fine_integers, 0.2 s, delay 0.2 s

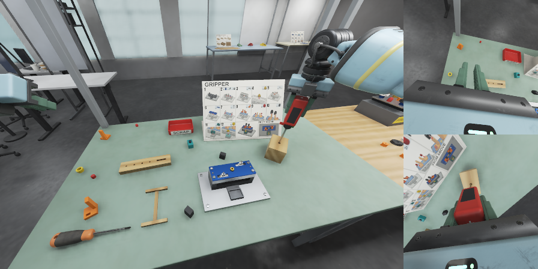R 630 -349 233, 0 0 -100, -51 -86 0, 42. L 517 422 316, 71 11 -70, 15 -99 0, 16. Base. Head 0 40. Camera 191 0 490, 76 0 -64, 0 -100 0
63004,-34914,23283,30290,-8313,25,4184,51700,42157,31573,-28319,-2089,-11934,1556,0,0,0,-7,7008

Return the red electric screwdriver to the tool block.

62997,-34890,22921,30291,-8303,25,3192,51678,42150,31563,-28319,-2091,-11937,1556,-5,-9,0,12,7017
